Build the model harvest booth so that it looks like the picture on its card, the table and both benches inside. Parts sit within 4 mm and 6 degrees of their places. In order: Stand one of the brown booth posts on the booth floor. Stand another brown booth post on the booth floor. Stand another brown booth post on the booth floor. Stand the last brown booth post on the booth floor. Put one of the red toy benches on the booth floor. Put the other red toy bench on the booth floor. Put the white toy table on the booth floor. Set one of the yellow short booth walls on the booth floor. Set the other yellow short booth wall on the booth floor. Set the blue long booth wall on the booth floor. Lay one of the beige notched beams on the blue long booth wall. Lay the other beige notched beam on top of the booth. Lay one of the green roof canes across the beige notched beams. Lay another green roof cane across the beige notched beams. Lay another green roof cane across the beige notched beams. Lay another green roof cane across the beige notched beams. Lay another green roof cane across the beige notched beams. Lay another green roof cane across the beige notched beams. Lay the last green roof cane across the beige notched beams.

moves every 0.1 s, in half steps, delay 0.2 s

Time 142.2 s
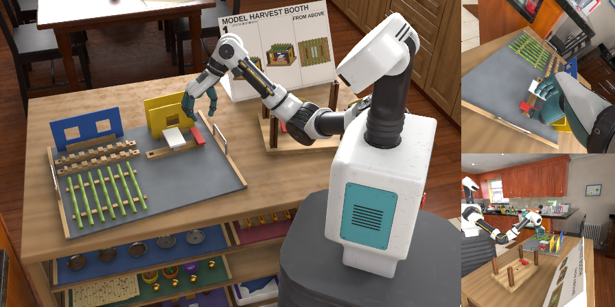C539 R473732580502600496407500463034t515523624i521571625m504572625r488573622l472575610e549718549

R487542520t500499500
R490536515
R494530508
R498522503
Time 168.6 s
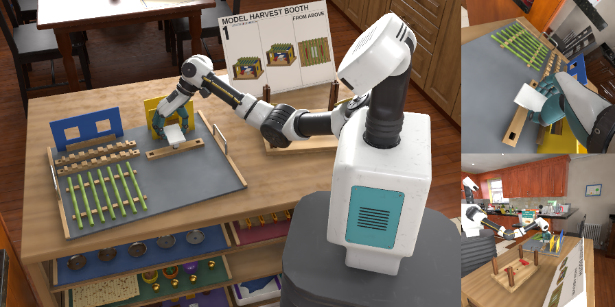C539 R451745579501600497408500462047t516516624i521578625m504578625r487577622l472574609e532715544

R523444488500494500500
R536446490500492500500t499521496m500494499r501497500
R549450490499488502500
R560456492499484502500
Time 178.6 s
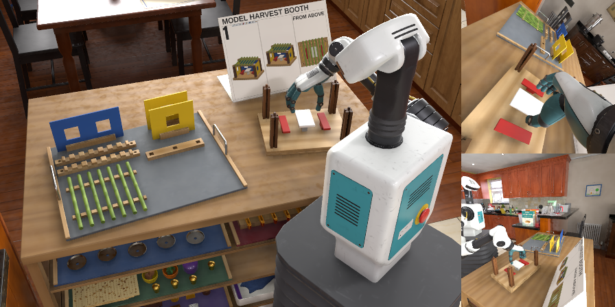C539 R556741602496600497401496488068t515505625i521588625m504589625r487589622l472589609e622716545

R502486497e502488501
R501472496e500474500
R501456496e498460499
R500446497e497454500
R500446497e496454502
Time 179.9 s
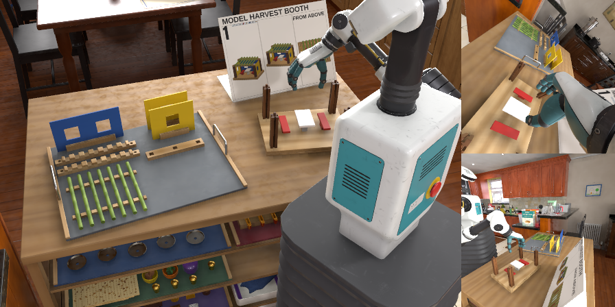C539 R556717602496600497401496488068t515505625i521588625m504589625r487589622l472589609e621693544

hold
hold
hold
hold
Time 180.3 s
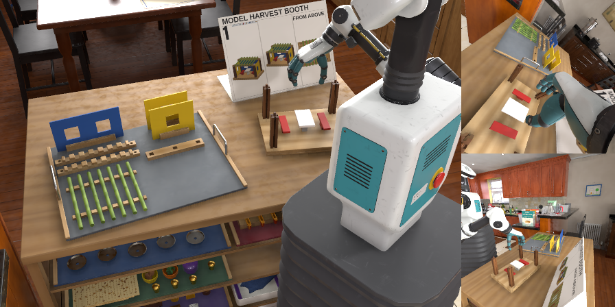C539 R556716602496600497401496488068t515505625i521588625m504589625r487589622l472589609e621692544

R501494498500502500500t500501500m500499500r500499500
R503494500500506500500i500499500r500498500l500501500
R506494502501514498500t500506500i500496500m500498500
R508494506501520498500t499503500m500497500r500497500l500498500
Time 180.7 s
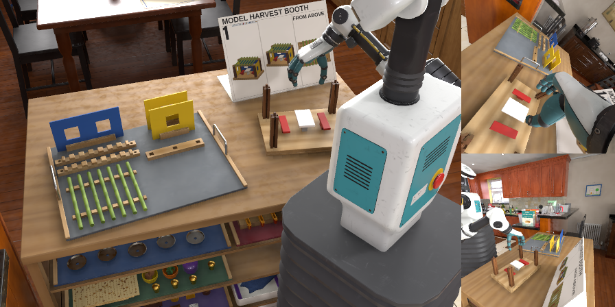C539 R556716602496600497401496490068t515505625i521588625m504588625r487589622l472589609e621691544

R509492507502526497500t500505500i500497500
R511492509502532497500t500502500i500497500m500496500r500496500l500497500
R511492509502536497500t500505500i500497500m500499500l500498500
R512494510502536497500t500503500i500497500m500496500r500496500l500497500
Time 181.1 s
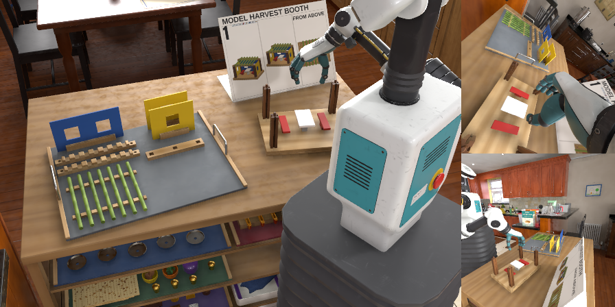C539 R558715604498600498400498506060t515510625i521584625m504585625r487585622l472587609e627691542

R514494511504538495500t500505500i500497500m500499500
R513492513502538494500t500502500i500497500m500496500r500496500l500496500
R511492512501536496500t500503500m500499500
R511494512502536497500t500509499i500495500m500497500r500496500l500496500
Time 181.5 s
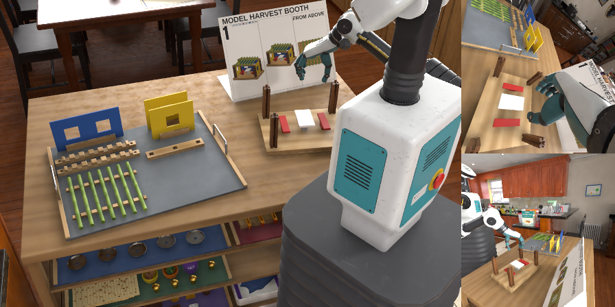C539 R562715607500600500406500533052t515514625i521581625m505582625r487581622l472583609e631690541

R511494512504536495500t500501500i500499500m499500500
R511492512504536495500t500506499i500496500m500497500r500496500l500496500
R511494512502536497500t500499500m500496500
R513494513501538496500t500502500i500495500m500495500r500496500l500496500
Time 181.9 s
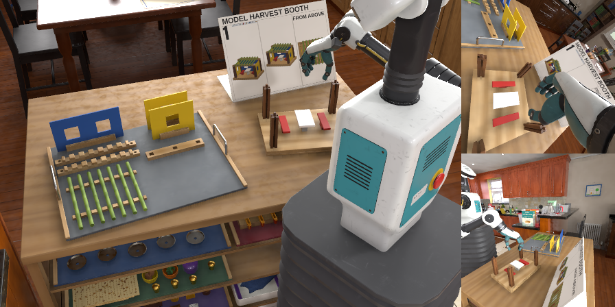C539 R564714610503600501418502557044t515519624i521577625m504580625r487577622l472579609e631692539

R511492512502536494500m500495500l500498500
R512492510504536495500t500503500i500496500m500495500r500496500l500497500
R512494510504536495500m500495500
R511494512502536494500t500503500m499500500r500496500l500496500
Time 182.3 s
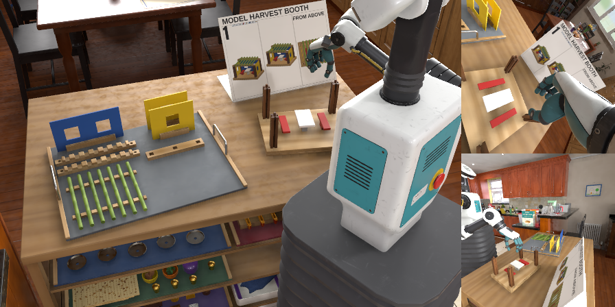C539 R567713613507600501437503578037t515521624i521572625m504574625r488573622l472575609e627696538

R512492514501536496500t500503500i500497500m500497500
R513492513501538496500t500504500m500499500l500497500
R513492513502538494500t500502500m500496500
R513494513504536495500t500505499i500497499m500499500
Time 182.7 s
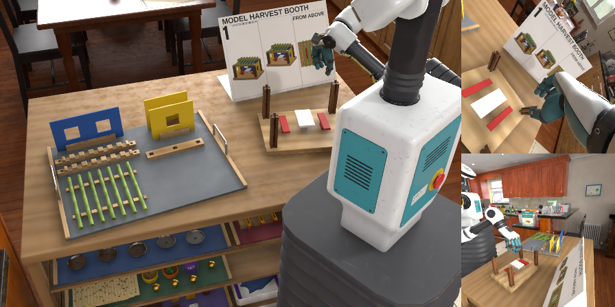C539 R571712617510600500464504593029t516525624i521568625m504570625r488568622l472571609e619700538

R513494513504536495500t499500500i500499500m500498500
R513494513502536494500t500506499i500497500
R513492513502536494500t500498500i500502500m500501500
R514492511502536494500i500501500m500499500
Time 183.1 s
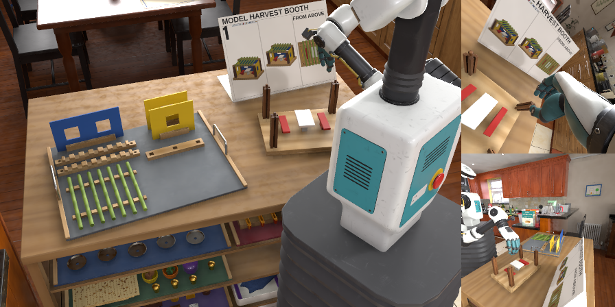C539 R574712620512599499487503599025t515528624i521567625m504568625r488568622l472570609e609702538

R512492510504536495500t500497501
R511494509504534495500m500499500
R509494507501530496500
R509494507501524496500
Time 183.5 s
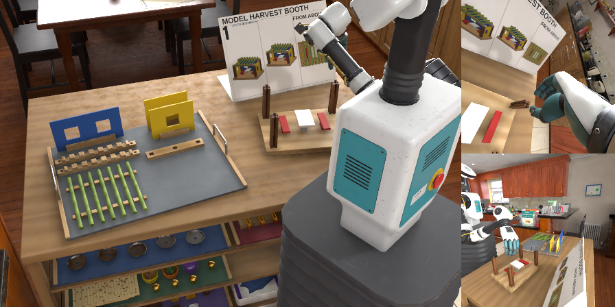C539 R577711623515599497514501599026t515526624i521567625m504567625r488568622l472570609e600702539

R506494505501516498500
R504494501501510498500
hold
hold
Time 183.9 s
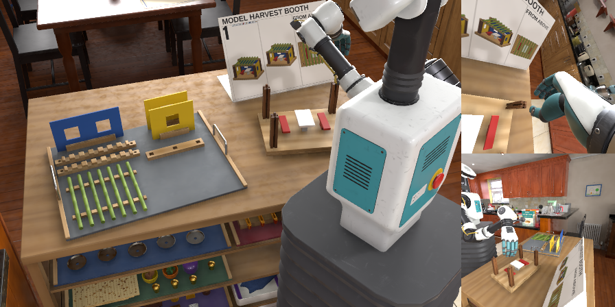C539 R579710625516599495531500595026t515526624i521567625m504567625r488568622l472570609e596700541

hold
B500500506
B500500517
B500500530
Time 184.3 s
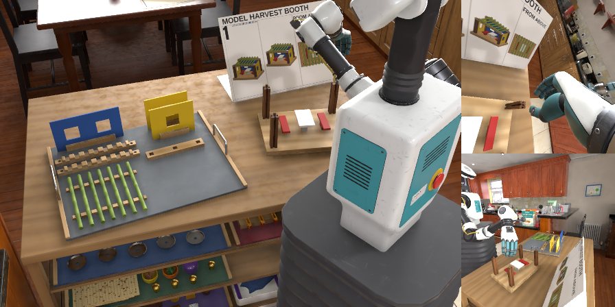C539 R577710625516598495530500595026t515526624i521567625m504567625r488568622l472570609e595700541

B500500541
B500500551
B500500559
B500500566
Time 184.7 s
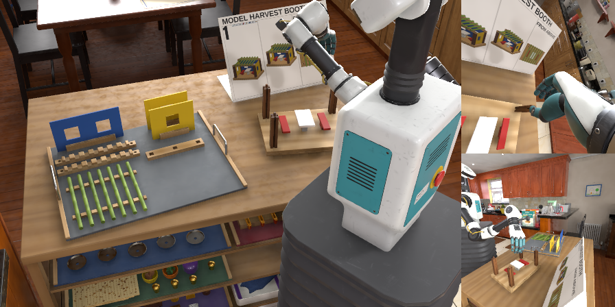C539 R560710625517598496521500598026t515526624i521567625m504567625r488568622l472570609e583700543

B500500572
B500500575
B500500576
B500500575
